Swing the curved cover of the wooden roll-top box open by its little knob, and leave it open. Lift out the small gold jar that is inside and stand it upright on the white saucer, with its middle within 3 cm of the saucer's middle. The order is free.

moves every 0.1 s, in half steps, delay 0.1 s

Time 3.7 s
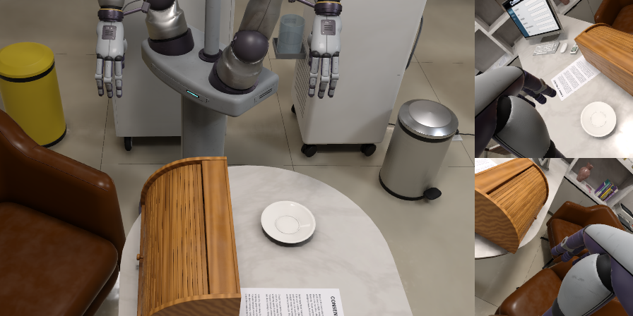C543 R433736572501600505502505400105t516488636i528615637m505616638r482616634 L563707546500600502503498600105t517512636i528385637m505384638r482384634

hold
Lm500501500
Lm500519500r501510502
Lm500542495r504541499
Lm500564476r506569479
Li500501500m500559461r505568459
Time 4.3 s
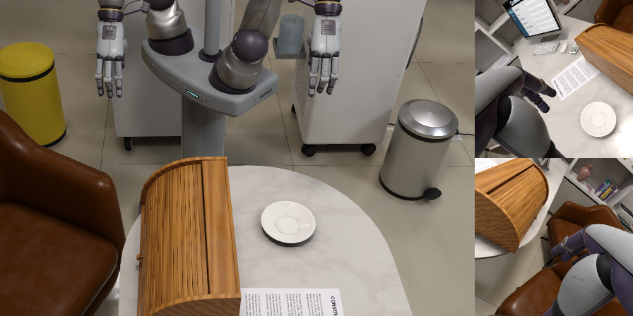C543 R433736572501600505502505400105t516488636i528615637m505616638r482616634 L563707546500600502503498600095t517512636i528385637m505415636r485411636

Lr503541463
hold
Lr500505490
Li500501500r500503492
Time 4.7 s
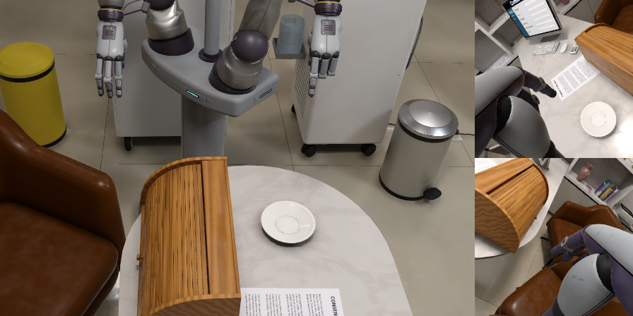C543 R433736572501600505502505400105t516488636i528615637m506616638r482616634 L563707546500600502503498600071t517512636i528386637m506463600r489466596

R498500503 L494500495t500494501i499509501
R492500507500502500500 L483502487498498499500t500489501i499514501
R487498510 L473504479498498496500t500488501i499514501
R486498512500504500500 L465504476498498496500t500488500i499512500
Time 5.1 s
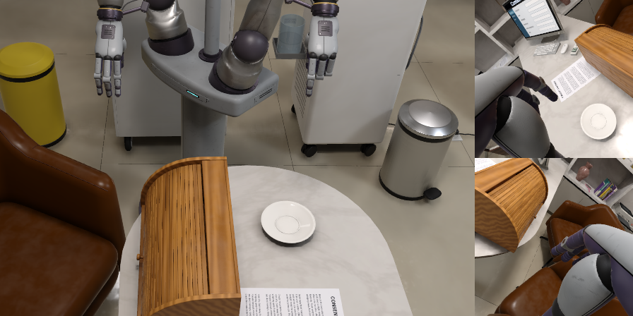C543 R431736573501600505501505400105t516488636i528615637m505616638r482616634 L561708544500600502503498600057t517504637i527397638m506463599r489469589

R483500515500504500500 L459504471495496496500t500488500i499511500
R480498520500504500500 L456506469495496496500t500489500i499510500
R477496520500504500500 L451506465495496496500t500488500i499511500
R476498522500506500500 L446506462494496495500t500489500i499511500
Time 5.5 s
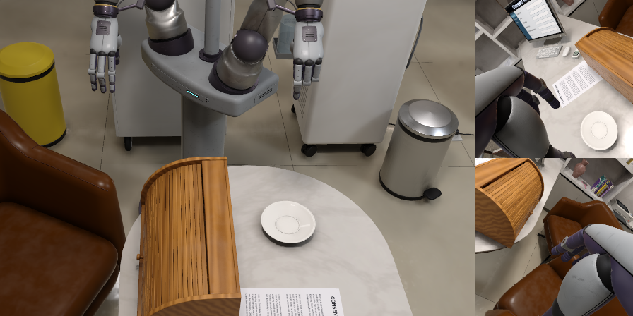C543 R427736577501600505498505400105t516488636i528615637m506616638r482616634 L552708538504600499500501600036t517490637i526411639m505463599r489469589

R475498523500506500500 L443508459494496495500t500490500
R473500525500504500500 L440510457494494495500t500491500i500506500
R473498525500506500500 L435514453495494494500t500499500i500505499m500500499r500500499
R474496528500506500500 L434514452495494494500t501489498i499516496m500502496r500501496
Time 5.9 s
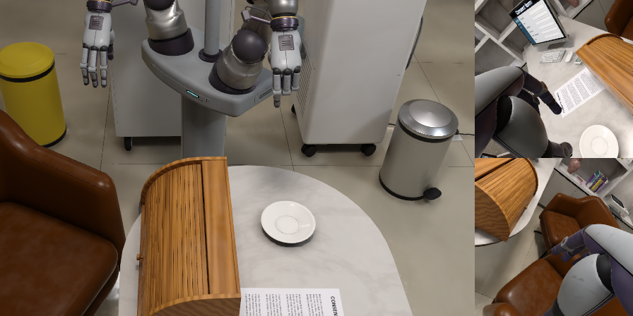C543 R422736582501600504494504400105t516488636i528615637m506616638r482616634 L539710528508600495496505600019t517478637i525421638m505463599r489469589

R474496528500506500500 L430514449492494494500t500498500i500501500m500500499r500501500
R471498528500506500500 L426516449492494494500t500493499i499505499m500500499r500501499
R472498527502506501500 L423522449493494492500t499502501i500493502m500499502r500500502
R471498525502506501500 L423526449493494492500
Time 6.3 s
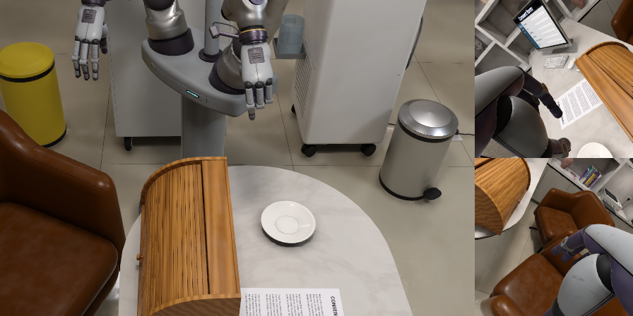C543 R416735588501600504489504401105t516488636i528615637m506616638r482616634 L524713517514599491491510599010t517472636i524428637m506464597r489470587

R472496524500506500500 L423530446492494494500
R473498525501506498500 L424532444492494494500t500501500i500498500
R475498523 L424534442493494492500
R476496522500504500500 L424536444492494491500
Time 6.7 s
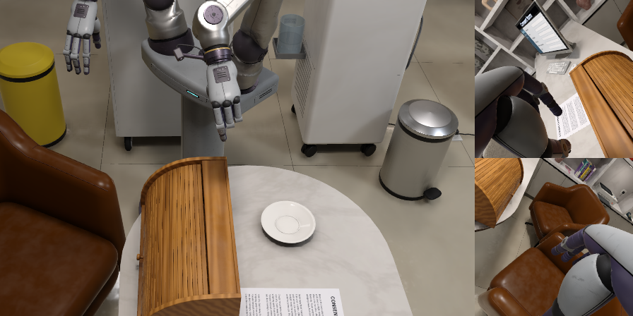C543 R410734594502600505485505401105t516488636i528615637m506616638r482616634 L507719506520597487487515598014t516475637i525424638m506464598r489470588

R481498518500504500500 L426542446492494491500
R482498517500504500500 L426544446492494491500
R485500513500504500500 L429548445492494494500
R487498513 L432550448492494494500
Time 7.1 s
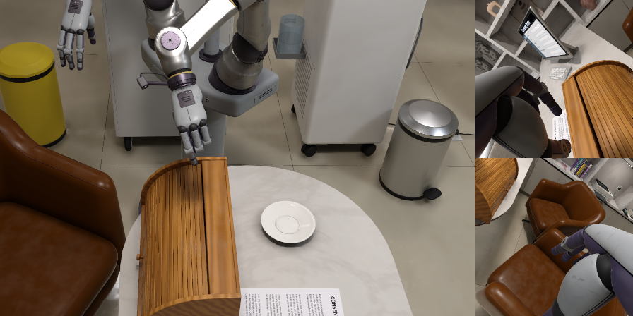C543 R405734598502600504482505402105t516488636i528615637m506616638r482616634 L491728494527595484484521596015t516475637i525423638m505464598r489470588

R491500508 L432554451492494491500
L436554456492494491500
L439558458492494494500
L444562462492494494500
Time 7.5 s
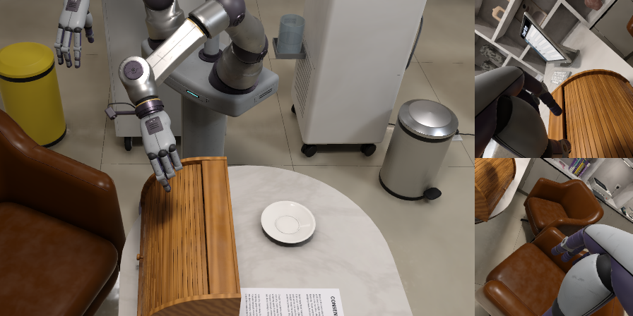C543 R404734599502600504481504402105t516488636i528615637m505616638r482616634 L477739483533592480480527594015t516475637i525423638m506464598r489470588

L448566466493494492500
L455568470493494492500
L461570475493494492500
L465570480493496492500
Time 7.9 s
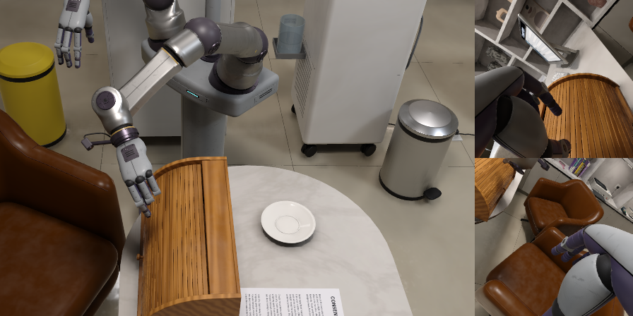C543 R404734599502600504481504402105t516488636i528615637m506616638r482616634 L466754476539589478477533592015t516475637i525423638m505464598r489470588

L468568483494496495500
L474562485494496495500
L480562487494496495500
L484562491494496495500
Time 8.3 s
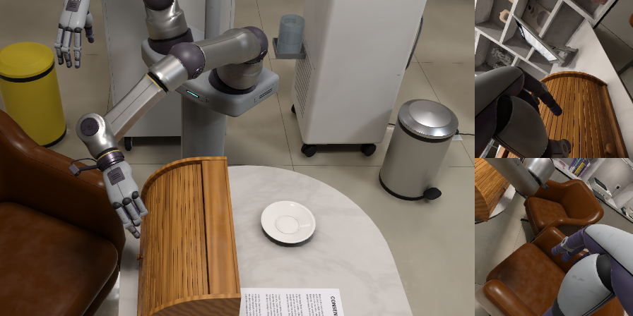C543 R404734599502600504481504402105t516488636i528615637m505616638r482616634 L460768473544587476476537589015t516475637i525423638m506464598r489470588

L488556493496496495500
L494550495496496495500
L497544498
L497538500497498498500
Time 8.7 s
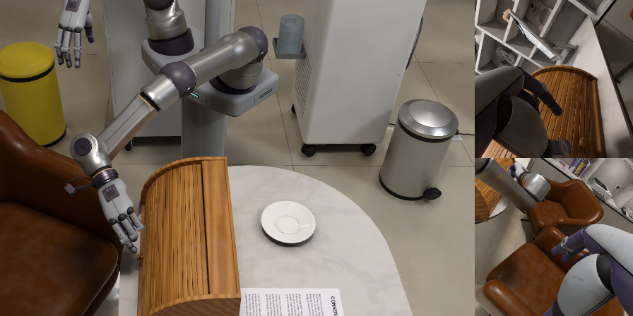C543 R404734599502600504481505402105t516488636i528615637m505616638r482616634 L458780472547584475474541587015t516475637i525423638m505464598r489470588

L499526502
L500510500498500499500
L500500500
hold
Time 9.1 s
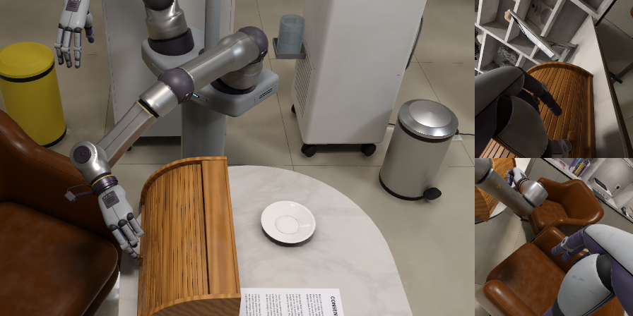C543 R404734599502600504481505402105t516488636i528615637m505616638r482616634 L458784472549583474474542587015t516475637i525423638m505464598r489470588

Lt500499500
L503502500t500498500i500501500
L506508499t500490498i499509498m500501498r500500498
L506514499t500497500i500502500m500500501r500499500
L506518499t501493499i500506499m500500499r500500499
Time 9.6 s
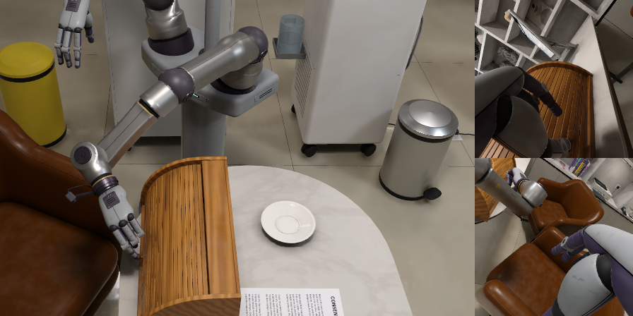C543 R404734599502600504481505402105t516488636i528615637m506616638r482616634 L458785472549583474474542587010t517472637i525426638m506464598r489470588

L506520499t501485496i499514496m500502496r500501496
L506520499t500498500i500502500m500499500r500500501
L506518499t499507502i500494502m500499502
L506514499t499511503
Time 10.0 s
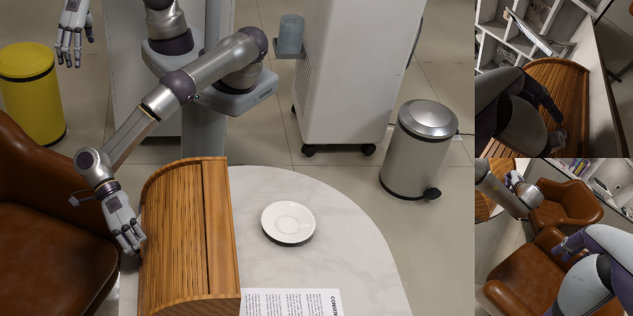C543 R404734599502600504481505402105t516488636i528615637m506616638r482616634 L459789472549583474474542587000t517460634i524437635m506465596r489470585

L503510500t500507501m500500501
Lt500502500
hold
hold
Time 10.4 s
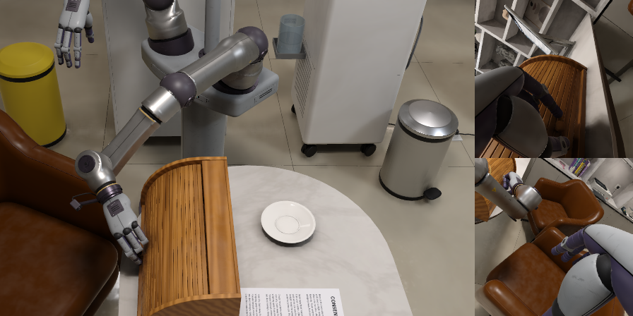C543 R404734599502600504481505402105t516488636i528615637m505616638r482616634 L460791472549583474474542587009t516471637i524427638m505464598r489469588

Lt500498500i500501500
Lt500494500i499506500
hold
Lt500495500i499506500
Lt500495500i499506500
Lt500495500i499506500
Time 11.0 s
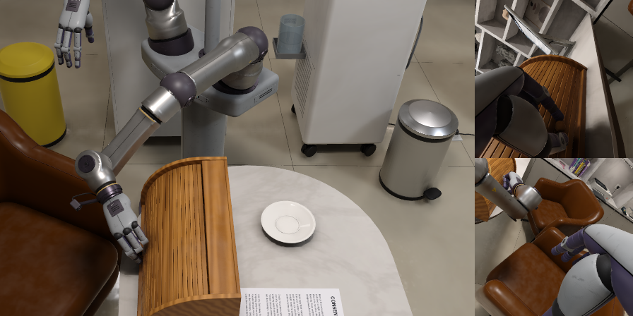C543 R404734599502600504481505402105t516488636i528615637m506616638r482616634 L460791472549583474474542587000t517465637i524434638m505464598r489469588

Lt500495500i500501500
Lt500496499i499506498r500500499
Lt501490496i499512495m500502495r500501496
Lt501484494i498518493r500502495
Lm500502495r500501495
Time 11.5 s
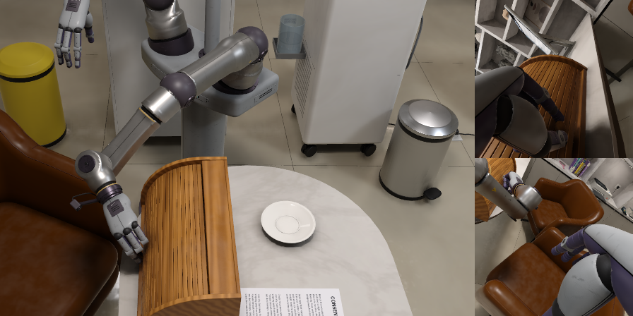C543 R404734599502600504481505402105t516488636i528615637m506616638r482616634 L460791472549583474474542587000t517463637i524436638m505464597r489470586

Lm500502495r500501495
Lt502485495m500502495r500501495
Lm500502495r500501495
Lm500502495r500501495
Lm500502495r500501495
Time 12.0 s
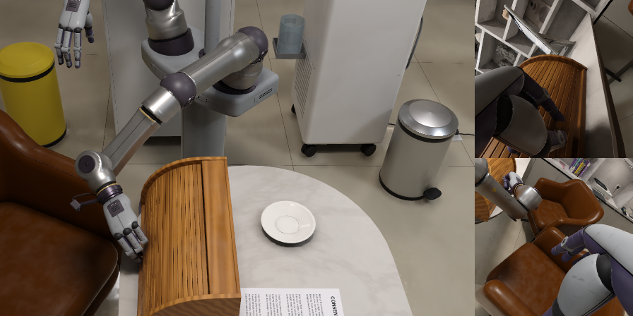C543 R404734599502600504481505402105t516488636i528615637m506616638r482616634 L460791472549583474474542587000t516462636i523437638m505465592r489472578

L499496502m500502495r500501495
L500492500500500503500m500501495r500500495
L502488501501498506500m500501495
L504482501500498507500m500501495
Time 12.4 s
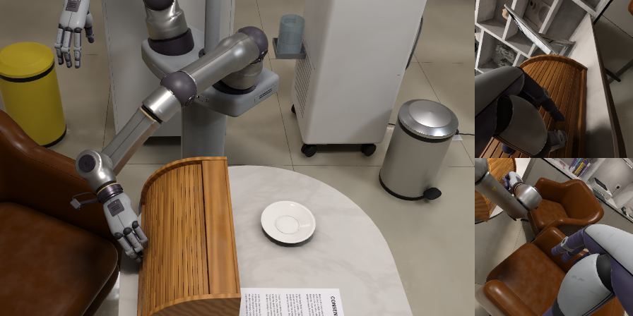C543 R404734599502600504481505402105t516488636i528615637m506616638r482616634 L460790472548584474473542587000t516462636i523437638m505467588r489472572

L504478501498498509500m500501495r500500499
L506476502498498509500m500501495
L506476502500498510500m500501495
L506474502500498510500
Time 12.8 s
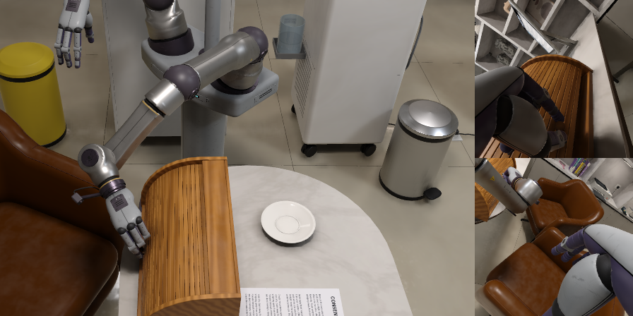C543 R404734599502600504481505402105t516488636i528615637m505616638r482616634 L461786472543587474469541586000t516462636i523437638m505468582r489472571

L509474502499498512500
L509474502500498513500
L512474501500498513500
L512474501500498510500
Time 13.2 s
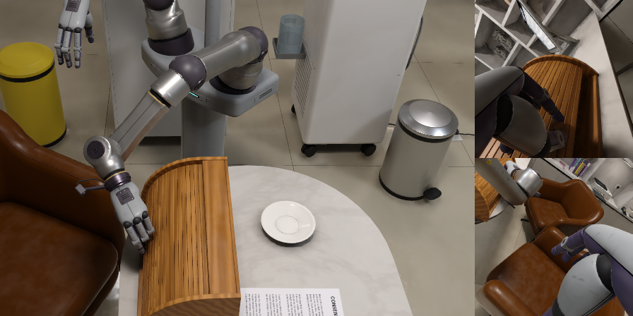C543 R404734599502600504481505402105t516488636i528615637m506616638r482616634 L464782472535590474465538585000t515462636i523437638m505468580r489472571

L512474501500498510500
L514476501500498510500
L516476502500498513500
L516476502500498513500
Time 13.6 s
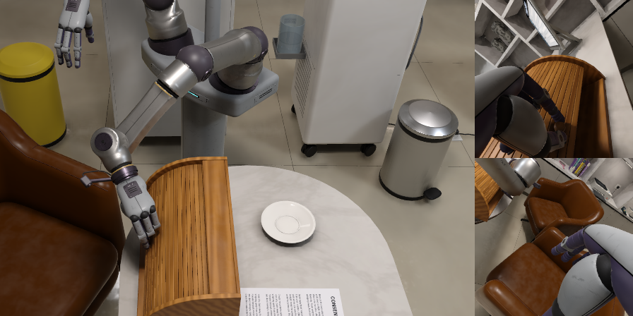C543 R404734599502600504481505402105t516488636i528615637m506616638r482616634 L467777472528592474461536585000t516463636i523437638m505468580r489472571

L516474502500498510500
L516478502500498510500
L519478502501498511500
L519482502501498511500
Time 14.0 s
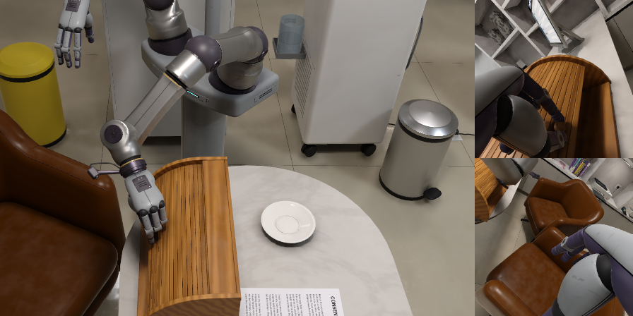C543 R404734599502600504481505402105t516488636i528615637m505616638r482616634 L470773473520594474456532584000t515462636i523437638m505468580r489472571

L518482503500498510500
L516484502501500508500
L514486501500500507500t504485495i499517493m500500498
L513488503501498506500
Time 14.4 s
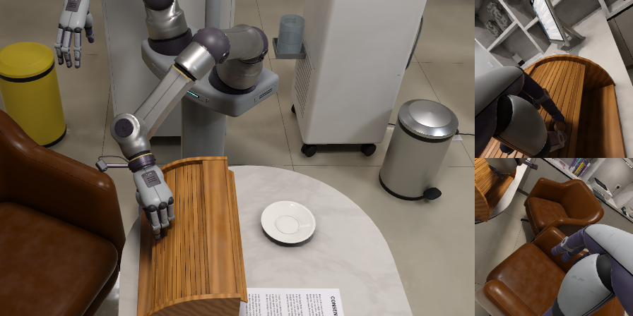C543 R404734599502600504481505402105t516488636i528615637m506616638r482616634 L474770473514596475453529584000t515463636i523437638m505468580r489472571

L509492502
L504496501500500503500
hold
hold
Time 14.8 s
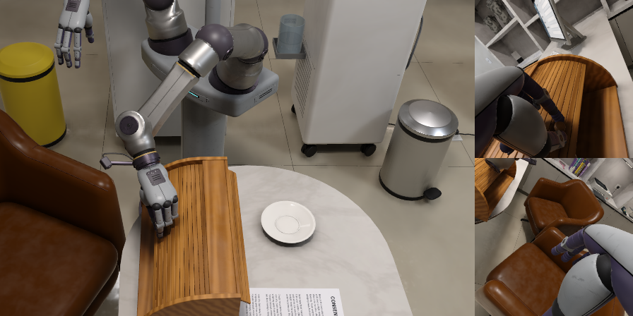C543 R404734599502600504481505402105t516488636i528615637m506616638r482616634 L475769473511596475452527583000t516463636i523437638m505468579r489472571

hold
L504496501
L509492502500500503500
L513488503500498507500
L516486502500498510500
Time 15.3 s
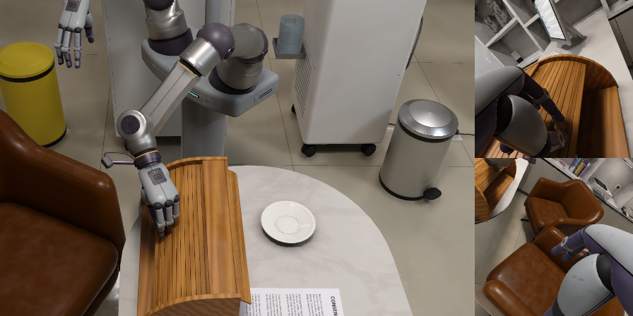C543 R404734599502600504481505402105t516488636i528615637m506616638r482616634 L476768473510596475452527583000t516462636i523437638m505468579r489472571

L520486503500498510500
L522486504501498511500
L525486504501498511500
L525486504501500511500
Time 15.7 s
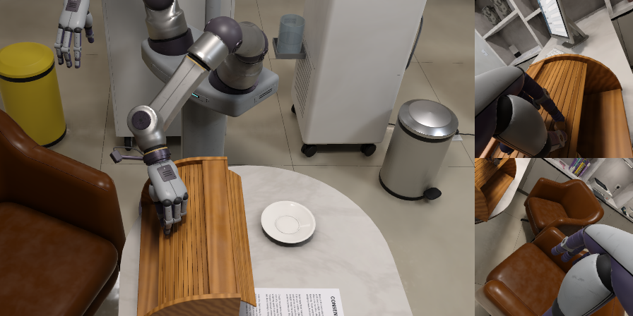C543 R404734599502600504481505402105t516488636i528615637m505616638r482616634 L480766474503597475449523583000t516462636i523437638m505468579r489472571

L525486504501500511500
L525488504500498510500
L525490504500498510500
L525490504501498511500
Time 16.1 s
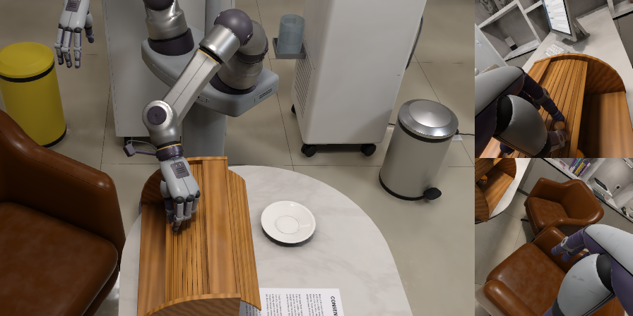C543 R404734599502600504481505402105t516488636i528615637m505616638r482616634 L485763474495597475446518582000t516462636i523437638m506468579r489472571

L522490504501500511500
L520492503501500508500
L519492502501500508500
L517494501501500508500
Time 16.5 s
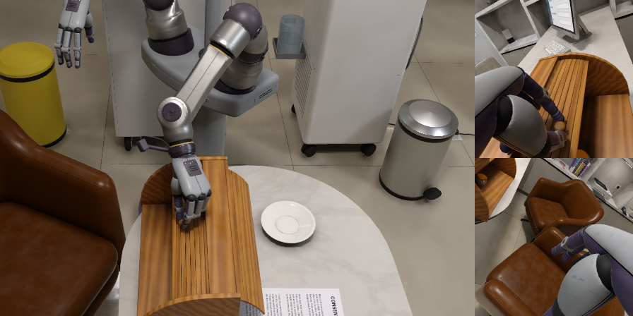C543 R404734599502600504481505402105t516488636i528615637m506616638r482616634 L490762475488596476444513582000t516462636i523437638m506468579r489472571

L514496501
L512496501500498503500
hold
hold
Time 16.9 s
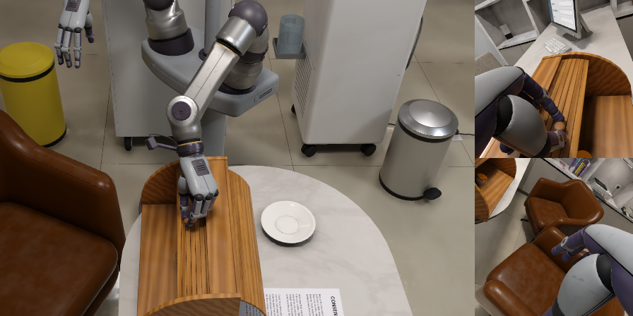C543 R404734599502600504481505402105t516488636i528615637m506616638r482616634 L493761475483596476444511582000t516462636i523437638m506468579r489472571

hold
L507498500500500503500
L512498501501500506500
L516496502501500506500
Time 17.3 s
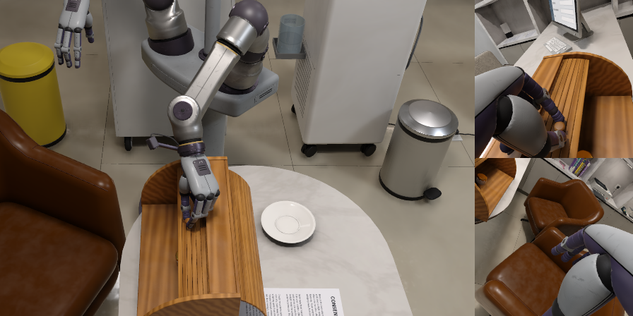C543 R404734599502600504481505402105t516488636i528615637m505616638r482616634 L494761475482596476443510582000t515462636i523437638m505468579r489472571

L516496502501500506500t505485496
L519496502500500507500
L514496501500500507500
L514498501501498506500
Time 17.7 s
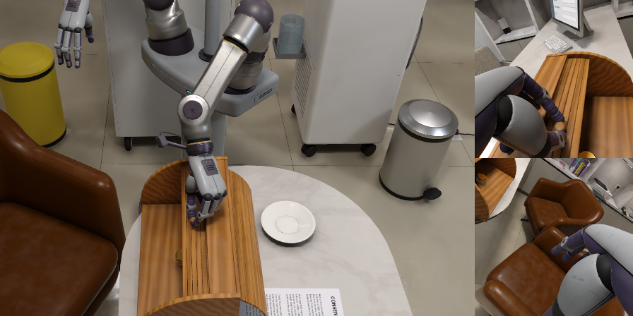C543 R404734599502600504481505402105t516488636i528615637m506616638r482616634 L497761475478595476443507582000t516463637i523437638m505468579r489472571

L513500500502498504500t504482494
Lt503481494i499512495
L501502498t501489496
L498504499t501489496i500506497
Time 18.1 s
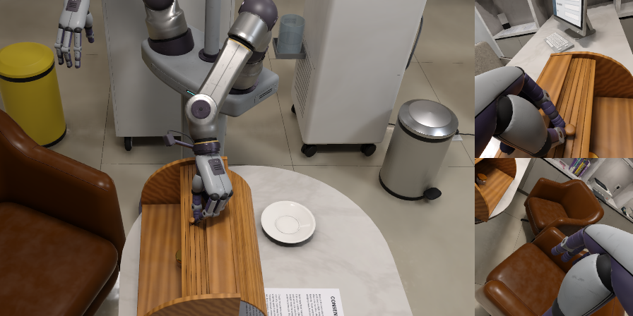C543 R404734599502600504481505402105t516488636i528615637m506616638r482616634 L499761475475594477442505581000t517457635i523447635m505468579r489472571

R500500500 Lt500503501i501493503m500496520r500497518
Lt500500502i500496503
Lt500507502i501489503m500498511r500498510
L499494502t499514501i501486501m500499504r500499504
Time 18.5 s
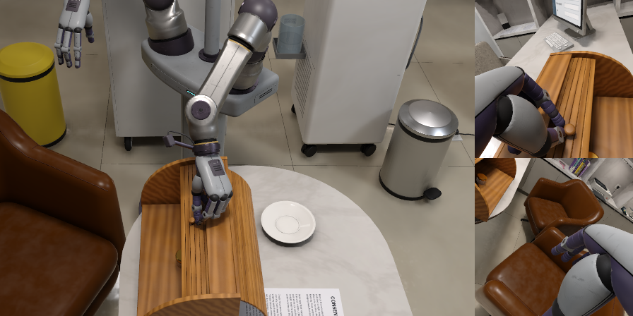C543 R404734599502600504481505402105t516488636i528615637m506616638r482616634 L499761475475594477442505581000t517457636i523442637m506466591r489471584

L499490502t499522500i502482500m500499504
L497484500t499528499i502482500
L498480499t500519499i502483500m500498504
L500474500t500512500i501485500
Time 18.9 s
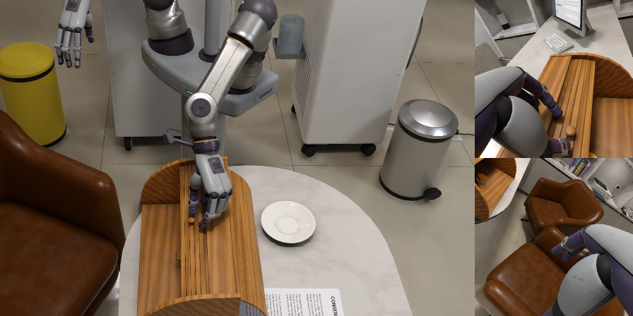C543 R404734599502600504481505402105t516488636i528615637m505616638r482616634 L499759475475594477442505582017t516478637i525423638m506465596r489470588

L500474500
L496478499501502496500
L490484500503504492500
L483486499504506488500
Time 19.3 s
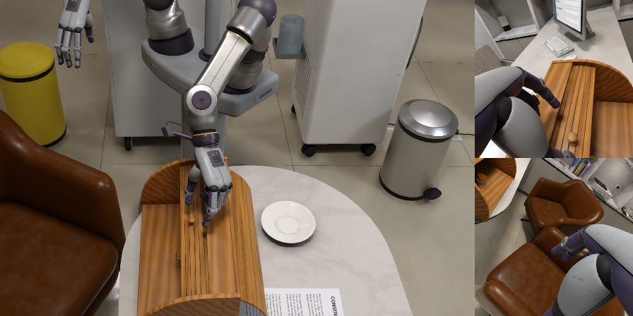C543 R404734599502600504481505402105t516488636i528615637m506616638r482616634 L498754475476594477443505582037t516490637i526409638m505464598r489470588

L476488502505506486500
L469494504507506485500
L466500504506508482500
L464504505506510482500
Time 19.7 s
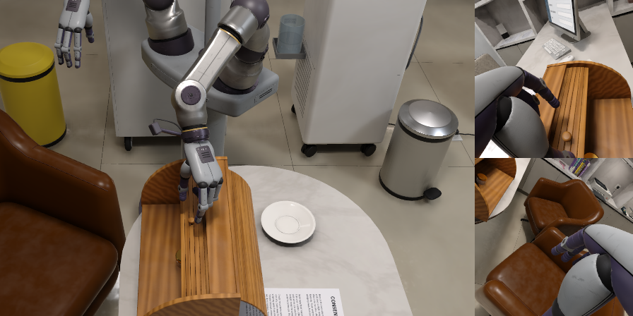C543 R404734599502600504481505402105t516488636i528615637m506616638r482616634 L494751476484597482447507585038t516490637i526408638m506464598r489470588

L461510505507510480500
L459516504509510479500
L459522504508510476500
L461526505508510476500
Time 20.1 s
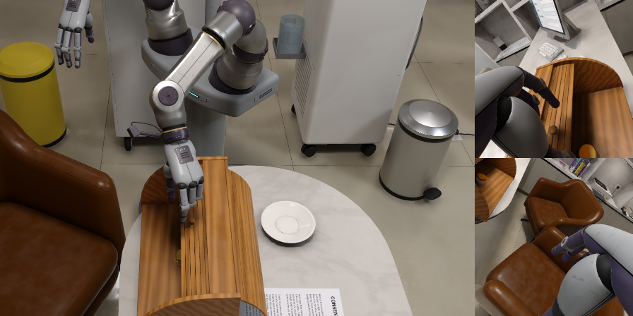C543 R404734599502600504481505402105t516488636i528615637m505616638r482616634 L485753477498599488455509589038t516490637i526408638m506464598r489470588

L462532506508510476500
L466536504508512476500
L469542501509512474500
L474544501509510474500
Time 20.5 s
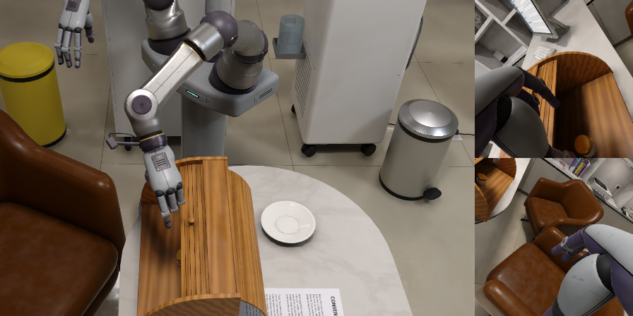C543 R404734599502600504481505402105t516488636i528615637m506616638r482616634 L478759478515599494464511593038t516490637i526408638m506464598r489470588

R500500500 L477548500509512474500
L487548497510512477500
L491550496510512477500
L499546494508510476500
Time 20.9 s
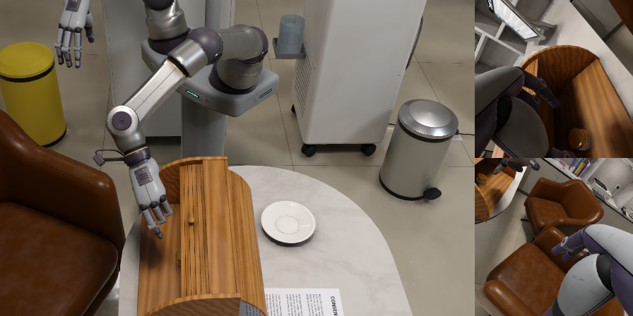C543 R404734599502600504481504402105t516488636i528615637m505616638r482616634 L473768477533594500475509596038t516490637i526408638m506464598r489470588

L503544492508510476500
L508542493507510478500
L510536493507510480500
L513532493507510480500
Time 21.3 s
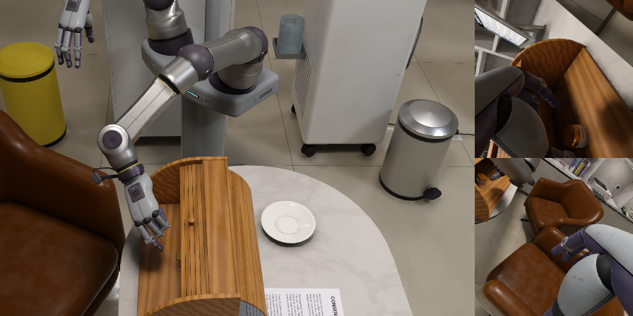C543 R404734599502600504481504402105t516488636i528615637m506616638r482616634 L473777475550587502484507598038t516490637i526408638m506464598r489470588

L515530494506508482500
L516526495505506484500
L516522492505506486500
L515518494504506488500
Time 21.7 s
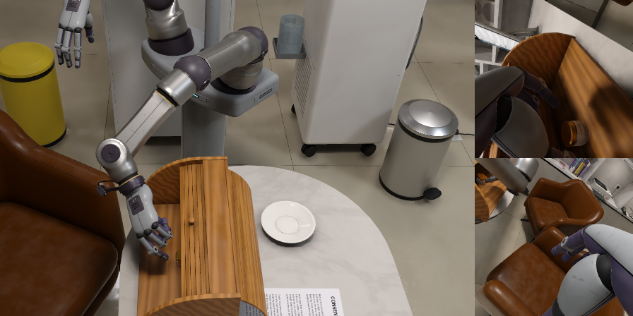C543 R404734599502600504481504402105t516488636i528615637m505616638r482616634 L476783474561579503490503599038t516490637i526408638m505464598r489470588

L512512494503506490500
L507508498
hold
L500500500
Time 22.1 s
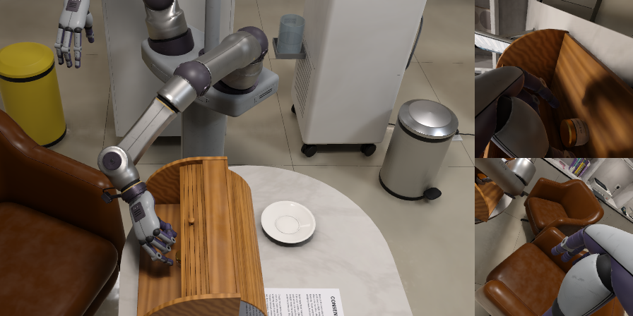C543 R404734599502600504481505402105t516488636i528615637m505616638r482616634 L479786473567575503494501600038t516490637i526408638m505464598r489470588

hold
Lt500496500i500503500
L503504500t501495500
L508508499t501490500i500508500m500501497r500500497
L514514498t500499500i500502500m500501500r500499500
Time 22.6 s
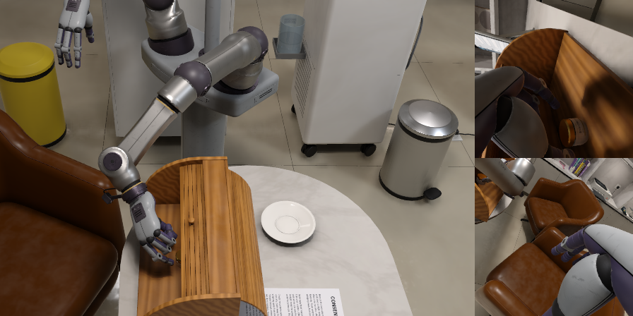C543 R404734599502600504481505402105t516488636i528615637m505616638r482616634 L479786472567575503494501600032t517486637i526411638m505464598r489470588

L515516497t500494499i500507499m500501498r500500498
L515518497t499503500i500498500m500499502r500500502
L517520498m500499501
L518520499
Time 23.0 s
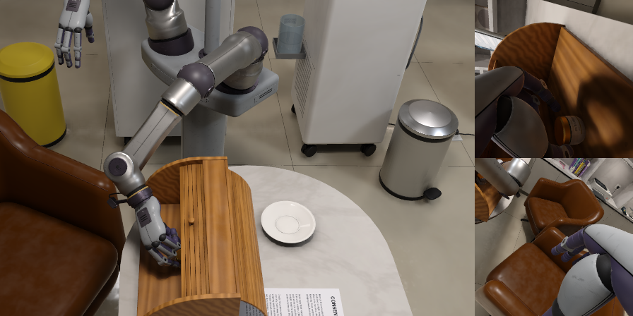C543 R404734599502600504481505402105t516488636i528615637m506616638r482616634 L483790472567575503494501600027t516483637i526415638m506464598r489470587

L517516498
L513514500
L510512500
hold
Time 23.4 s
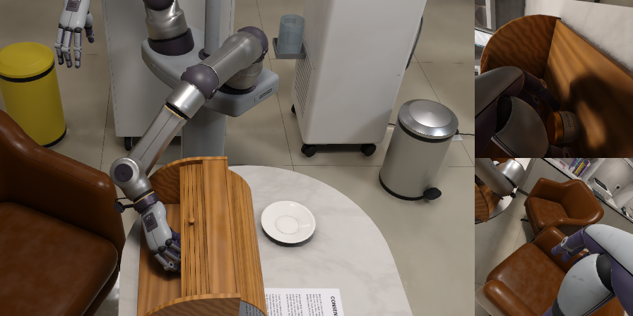C543 R404734599502600504481505402105t516488636i528615637m505616638r482616634 L486794472567575503494501600031t516486637i526413638m505464598r489470588

L503502500
hold
hold
Lt501497500i500503500
Lt500494500i499505500
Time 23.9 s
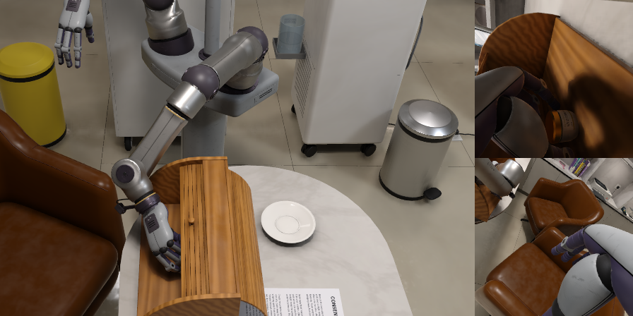C543 R404734599502600504481505402105t516488636i528615637m505616638r482616634 L486794472567575503494501600031t516485637i526413638m505464598r489470588

hold
Lt500496500i499505500
Lt500496500i499505500
Li499505500
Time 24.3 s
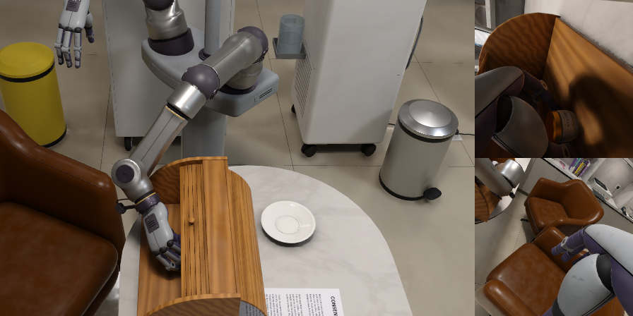C543 R404734599502600504481505402105t516488636i528615637m506616638r482616634 L486794472566575503494501600022t516480637i525419638m506464598r489470588

Lt500496500i499505500
Lt500496500i499505500
Lt500499500i500501500
Lt501495499i500506498m500501499r500500498
Lt501490498i499511497m500502495r500501495
Lt501487497i499514496
